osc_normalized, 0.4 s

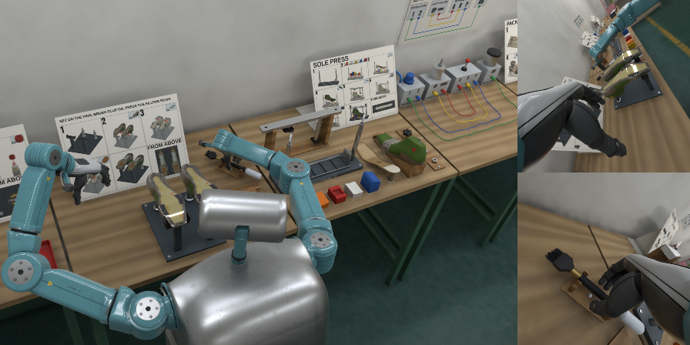R 701 -280 42, 0 0 -100, 58 -82 0, 34, tips 15 23 124, 21 72 125, 4 71 126. L 515 260 292, 0 0 -100, -42 91 0, 85, tips 15 3 125, 21 -97 125, 4 -97 125. Base. Camera -572 400 1433, 60 -38 -70, -45 -89 9

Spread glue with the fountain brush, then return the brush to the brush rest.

[0.000, 0.000, 0.000, 0.000, 0.000, 0.000, 0.60, 0.001, 0.024, 0.000, 0.000, -0.032, 0.000, 0.000, -0.040, 0.000, 0.000, 0.000, 0.000, 0.000, 0.000, 0.000, -0.78, 0.000, 0.000, 0.000, 0.000, 0.000, 0.000, 0.000, 0.000, 0.000, 0.000, 0.000, 0.000]
